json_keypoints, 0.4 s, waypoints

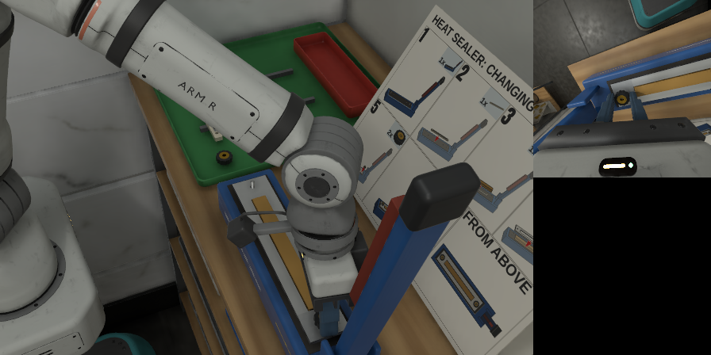R 397 -359 92, 0 -13 -99, 33 94 -12, 27. Base. Camera 157 -687 717, 32 63 -70, 89 -46 -1
{"arm": {"points": [397.7, -343.3, 210.8, 389.7, -380.8, 94.7, 405.0, -336.7, 88.9]}, "base": [0.0, 0.0, 0.000]}

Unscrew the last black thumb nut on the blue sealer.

{"arm": {"points": [398.8, -342.1, 210.1, 410.4, -375.1, 93.4, 384.5, -342.6, 89.1]}, "base": [0.1, 0.0, 0.000]}
